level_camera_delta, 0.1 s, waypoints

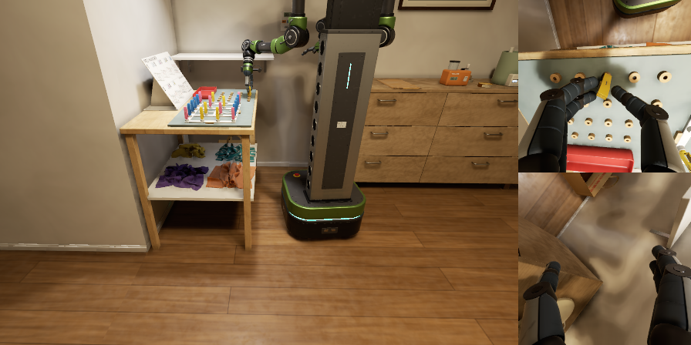R 343 220 1912, -36 73 58, -66 -64 39, 126, tips 0 -75 146, 12 74 147, -12 74 147. L -64 362 1758, 2 99 10, -16 10 -98, 19, tips 0 18 145, 12 -18 147, -12 -19 146. Base. Camera 1188, 0 48 88, 100 0 0

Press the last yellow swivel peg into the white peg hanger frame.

R500499500499501499500i500500500m500500500 L500500499500501500489t500493500i500507500m500505500 B500500500
